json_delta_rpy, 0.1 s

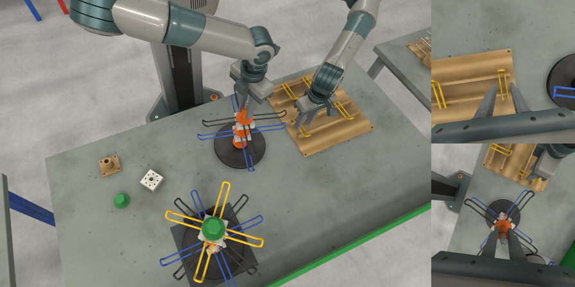R 554 30 226, 1 0 -100, 97 25 1, 24. L 592 276 53, 0 0 -100, 0 -100 0, 38. Base. Camera 975 -267 944, -43 20 -88, 40 92 1

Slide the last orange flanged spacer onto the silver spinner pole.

{"right": {"position": {"x": 0.4, "y": 0.0, "z": -0.4}, "grip": 0.41}}
